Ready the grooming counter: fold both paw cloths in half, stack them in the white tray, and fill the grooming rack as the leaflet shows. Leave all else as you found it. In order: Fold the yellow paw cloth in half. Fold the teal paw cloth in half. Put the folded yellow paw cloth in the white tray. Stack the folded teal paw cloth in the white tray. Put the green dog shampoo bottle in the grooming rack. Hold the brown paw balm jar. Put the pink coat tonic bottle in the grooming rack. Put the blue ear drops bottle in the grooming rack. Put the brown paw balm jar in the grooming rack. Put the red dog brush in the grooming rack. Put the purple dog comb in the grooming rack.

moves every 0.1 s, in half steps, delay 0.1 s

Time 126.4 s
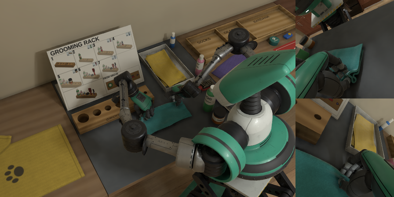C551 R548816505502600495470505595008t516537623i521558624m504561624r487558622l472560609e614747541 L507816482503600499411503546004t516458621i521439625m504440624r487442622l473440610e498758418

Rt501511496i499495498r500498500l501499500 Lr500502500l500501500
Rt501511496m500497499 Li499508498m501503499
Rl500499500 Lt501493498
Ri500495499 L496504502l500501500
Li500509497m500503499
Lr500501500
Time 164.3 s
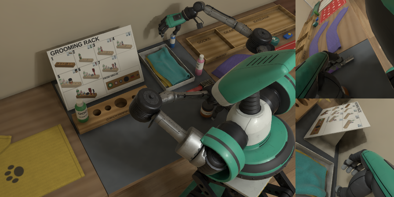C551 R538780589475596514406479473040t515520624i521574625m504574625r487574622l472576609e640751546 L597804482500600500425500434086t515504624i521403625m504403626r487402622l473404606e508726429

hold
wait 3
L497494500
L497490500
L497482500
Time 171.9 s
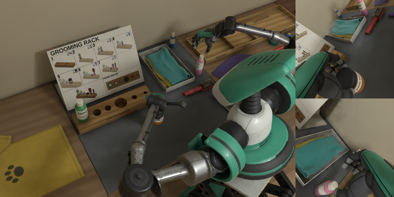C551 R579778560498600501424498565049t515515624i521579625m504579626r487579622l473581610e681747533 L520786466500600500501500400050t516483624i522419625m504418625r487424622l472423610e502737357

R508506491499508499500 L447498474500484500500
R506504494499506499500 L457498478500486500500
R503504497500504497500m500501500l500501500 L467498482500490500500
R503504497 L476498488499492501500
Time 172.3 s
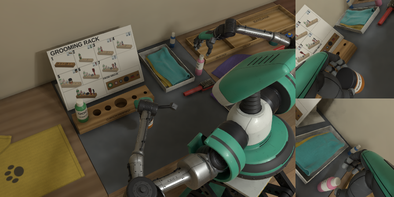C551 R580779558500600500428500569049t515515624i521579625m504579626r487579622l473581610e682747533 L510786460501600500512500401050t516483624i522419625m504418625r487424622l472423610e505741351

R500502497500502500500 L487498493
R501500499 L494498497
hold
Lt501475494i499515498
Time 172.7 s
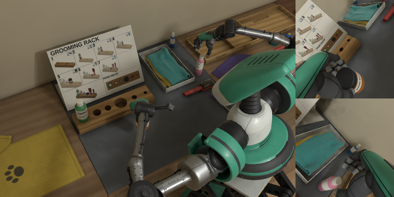C551 R580780558500600500428500570049t515515624i521579625m504579626r487579622l473582610e682747533 L507786459500600500515500401050t516483624i522419625m504418625r487424622l472423610e505742350

hold
R500502500l500499500
R500508500
R500516500i500499500m500499500
R500524500
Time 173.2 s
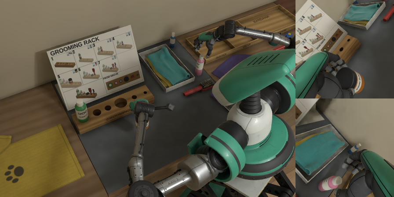C551 R580781558500600500428500570049t515515624i521579625m504579626r487579622l473581610e682748533 L507786459500600500515500401050t515483624i521419625m504418625r487424622l472423610e505742351

R500528500t500503500r500499500l500499500
R501530499t501508499i500497500m500498499
R501528499t500502500i500499500
R500522500t500499500m500499500
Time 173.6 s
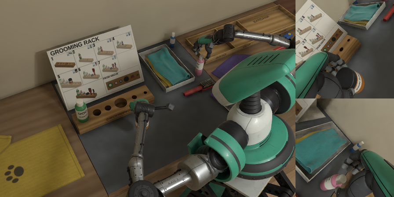C551 R580787558500600500428500570042t515520624i521577625m504577625r487579622l473580610e683748532 L507786459500600500515500401050t515483624i521419625m504418625r487424622l472423610e505742351

R500514500
hold
hold
hold
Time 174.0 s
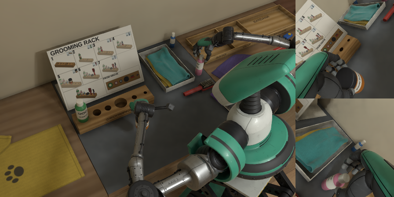C551 R580789558500600500428500570046t515517624i521577625m504577625r487578622l473580610e683749532 L507786459500600500515500401050t515483624i521419625m504418625r487424622l472423610e505742351

Rt500505500i500495500m500495500r500494500l500496500
Rl500490500
Ri500495500m500495500r500494500
Rt500504500i500495500m500495500r500495500l500497500
Rt500503500i500496500m500496500l500499500
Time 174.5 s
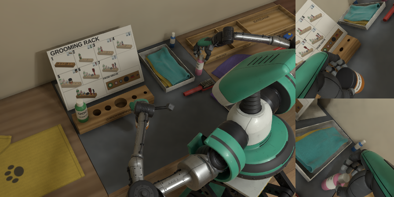C551 R580789558500600500428500570035t515522624i521571625m504572625r487572622l473571610e683749532 L507786459500600500515500401050t515483624i521419625m504418625r487424622l472423610e505742351

Rt500504500m500497500
Rt500505499i500498499m500498499
Rt500501500i500499500m500499500
Rt500504500i500496500m500495500r500494500l500495500
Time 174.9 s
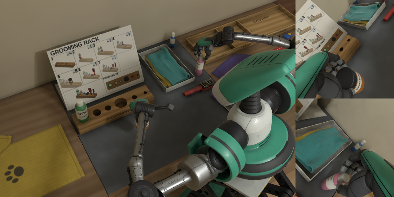C551 R580789558500600500428500570027t515526624i521568625m504568625r487569622l473571610e683749532 L507786459500600500515500401050t515483624i521419625m504418625r487424622l472423610e505742351

Ri500497501
Rt500504500i500496500m500495500r500494500l500495500
Rt500504500i500495500m500495500r500494499l500494500
Ri500495500m500495500r500494500l500494500
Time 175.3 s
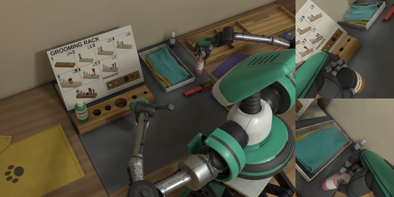C551 R580789558500600500428500570019t515530624i521563625m504563625r487562622l472565610e683749532 L507786459500600500515500401050t515483624i521419625m504418625r487424622l472423610e505742351

Rt500503500i500495500m500499500r500494500l500494500
Rt500499500i500495500r500495500l500494500 Lt500476494i498515498m501510498
Ri500495500r500494500l500494500
Rt500506498i500497499m500497499r500498500l500497500
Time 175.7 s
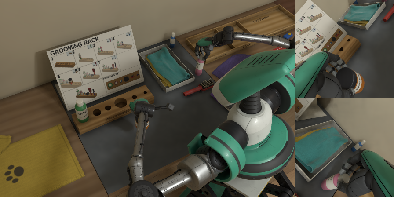C551 R580789558500600500428500570016t515529625i521559626m504562626r487556622l472558610e683749532 L507786459500600500515500401050t515483624i521419625m504418625r487424622l472423610e505742351

Rt501516495i499495497m500495498 Lt501475494r500504499
Rt501515496i499497498
R500494500t501516496i499494498m501494498
R500486500 Lt502475494i500515498r500502500
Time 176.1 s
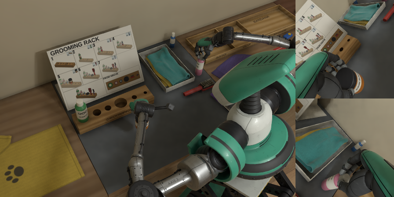C551 R580789558500600500428500570012t516533624i521558625m503562626r487555622l472556610e683749532 L507786459500600500515500401050t514483624i520419625m504418625r487425622l472423610e505742351

R500476500i500492497m501492497
R499466499t500514495
R498454496i500491497m500491496
R497446494t501517494m500490496 Lr501500500
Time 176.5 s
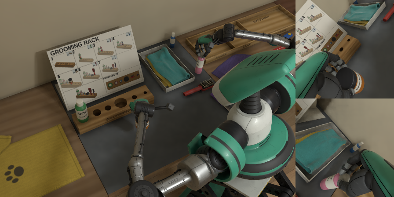C551 R580783558500600500428500570011t516534624i522557625m504563626r487555622l472556610e682748533 L507786459500600500515500401050t515483624i521419625m504418625r487425622l472423610e505742351

R498442490500504500500t501519493i499490497
R498446482500510500500
R498452473500514500500t501520493m501488496r500499500l500499500 Lr500502499
R498460470500514500500i499491496r500498500
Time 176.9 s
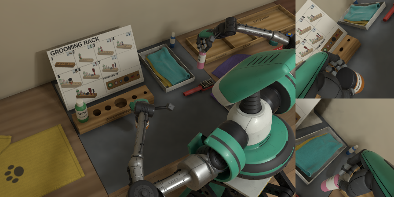C551 R580772555500600500433500574010t516535624i522556625m503563626r487555622l472556610e679746535 L507786459500600500515500401050t515483624i521419625m504418625r488425622l472423610e505742351

R498470473499512499500
R498482482499510499500i499490496m502487494l500499500
R500490489
R500494494
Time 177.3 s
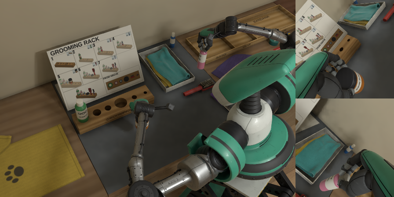C551 R579768551500600500438500578009t516535624i522555625m503563627r487553622l472555610e676745536 L507786459500600500515500401050t515483624i521419625m504418625r487425621l472423610e505742351

hold
hold
hold
B501503503
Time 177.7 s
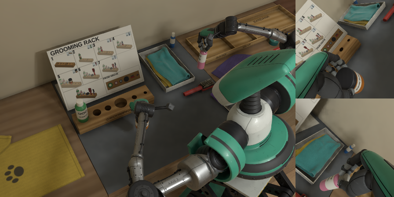C551 R579768550500600500438500578010t516535624i522555625m504563627r487553622l472555610e676745536 L507786459500600500515500401050t515483624i521419625m504418625r487425621l472423610e505742351

B505513510
B511527521
R491498494501502499500 B516541531
Ri498492497m501486494 B519551540
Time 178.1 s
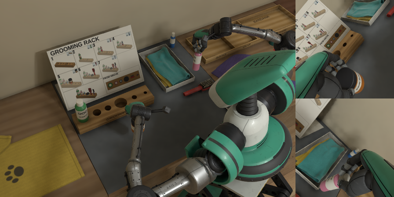C551 R569768546499600499435500576010t516535624i522555625m504563627r487553622l472555610e668745535 L500785452499600499519500402050t515483624i521419625m504418625r487425621l472423610e502741345

R492498494501500499500 B520557545
L500498497501500499500 B521558546
R504496499 B520555543
B518548538
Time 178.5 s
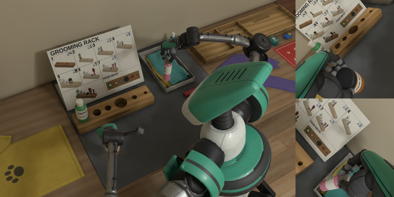C551 R530768526500600500426500567010t516535624i520556625m504562627r487553622l472555610e633745530 L474786425501600500531500405050t515483624i521419625m504418625r487425621l472423610e491742321

B514538530
B510524519
hold
hold
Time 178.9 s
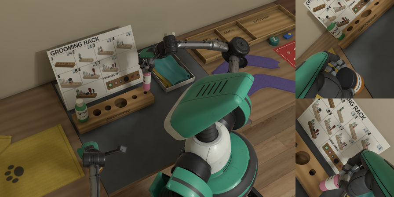C551 R509768512501600501421500562010t516535624i520556625m504562627r487553622l472555610e607745523 L460786407501600501538500407050t515483624i521419625m504418625r487425621l472423610e485742302

L509494506
hold
Rt500520493i500492497m501485493
hold
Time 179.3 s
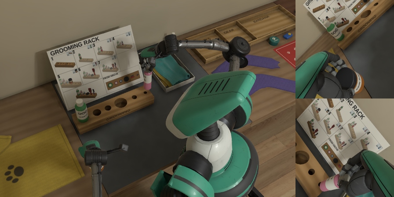C551 R510768514500600500421500562010t516535624i520556625m504562626r487553622l472555610e608745523 L462785408500600500538500407050t515483624i521419625m504418625r487425621l472423610e485742302

hold
hold
E496500
E477498
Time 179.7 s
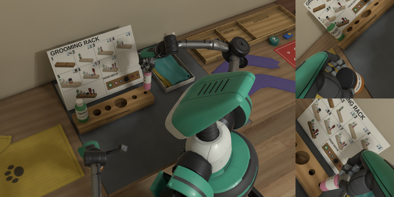C551 R510768514500600500421500562009t516535624i521555625m503562626r487553622l472555610e608745523 L462785408500600500538500407050t515483624i521419625m504418625r487425621l472423610e485742302

E447494
E419491
E407489
E418491
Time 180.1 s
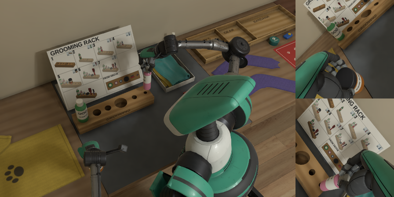C551 R510768514500600500421500562009t516535624i521555625m503562626r487553622l472555610e608745523 L462786408501600500538500407050t515483624i521419625m504418625r487425621l472423610e485742302

hold
hold
hold
Rt499519493m502484492
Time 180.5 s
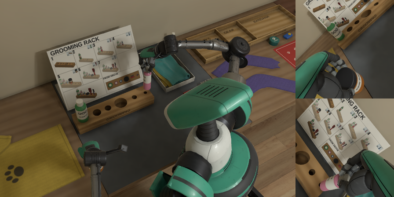C551 R510768513500600500421500562009t516535624i521555625m503562626r487553622l472555610e608745523 L462786408501600500538500407050t515483624i521419625m504418625r487425621l472423610e485742302

hold
hold
hold
R495498497i499494498m500484492
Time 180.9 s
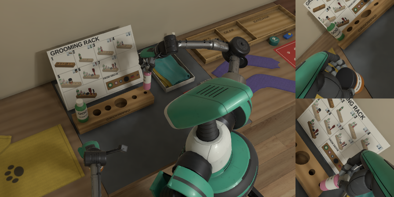C551 R510768513500600500421500562010t515534624i521555625m505562626r487553622l472555610e608745523 L462786408501600500538500407050t515483624i521419625m504418625r487425621l472423610e485742302

R488498493500502500500
R480498487
R473500483500504500500
R466500479500506500500 Lt503475494r500502500
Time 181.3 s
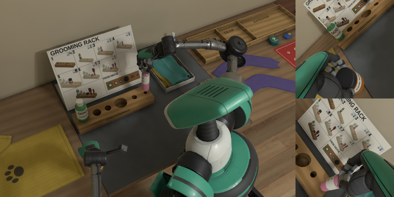C551 R507768511500600500422500563010t515534624i521555625m504562626r487553622l472555610e603744524 L462786408501600500538500407050t515483624i521419625m504418625r487425621l472423610e485742302

R457500474500506500500
R450498471500506500500
R443500470500508500500 Lt501475494r500500501
R442500469502510501500
